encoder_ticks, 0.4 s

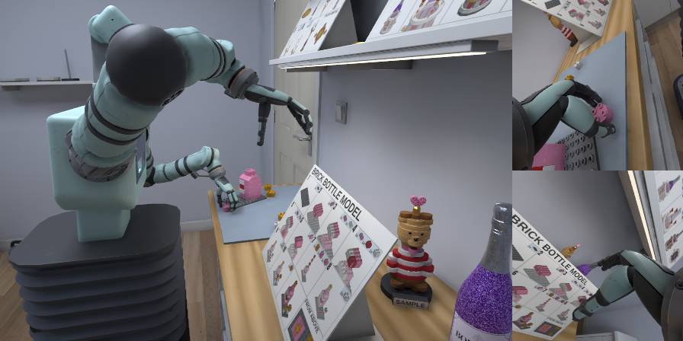R joints 121 87 -81 135 -148 123 -141, 413 -265 383, 16 -27 -95, 93 -27 23, 81, tips 13 -10 103, 18 89 104, 3 89 105. L joints -1 39 -3 130 85 -93 6, 339 236 26, 0 0 -100, -62 78 0, 46, tips 13 -10 105, 18 -69 106, 3 -69 106. Torso joints 273. Base. Camera 228 -883 504, 19 94 -29, 98 -20 -2
3426,3033,1126,3583,364,3449,448,81,13,-10,103,18,89,104,3,89,105,2032,2492,2015,3527,3010,984,2111,46,13,-10,105,18,-69,106,3,-69,106,273,0,0,2048

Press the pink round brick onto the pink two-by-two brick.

3426,3033,1126,3583,364,3449,448,81,13,-10,103,18,89,104,3,89,105,2031,2491,2015,3526,3009,986,2109,30,13,-17,105,18,-58,106,3,-59,106,273,0,0,2048
